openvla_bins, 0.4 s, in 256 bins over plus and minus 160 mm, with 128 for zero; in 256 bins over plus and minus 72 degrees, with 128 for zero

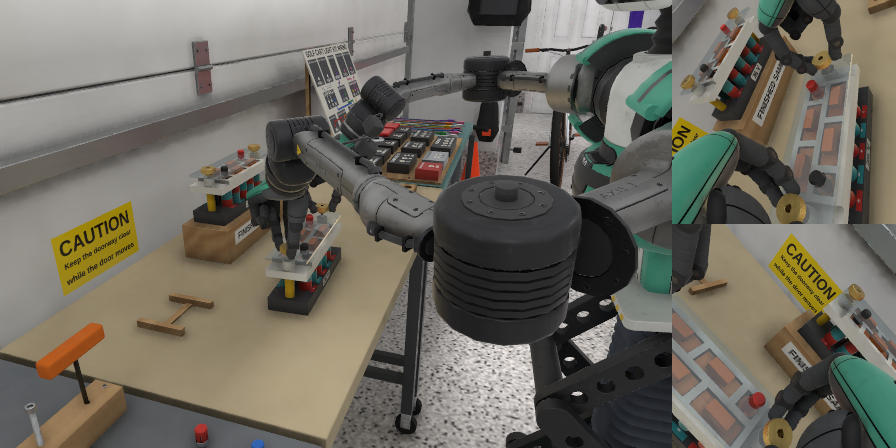R -25 -35 953, -1 92 40, -100 -2 3, 18, tips 14 30 125, 23 62 125, 6 63 125, -10 43 56, -22 42 51. L -74 33 789, -1 92 40, 38 38 -85, 18, tips 14 -30 124, 24 -63 125, 6 -62 125, -10 -43 56, -22 -42 51. Base. Camera 1298, 0 -92 -38

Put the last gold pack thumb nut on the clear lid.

128 127 128 127 162 145 8 128 128 128 128 128 128 128 128 128 128 128 128 128 128 128 127 128 128 127 197 156 7 128 128 128 128 129 128 128 129 128 128 128 128 128 128 128 128 128 128
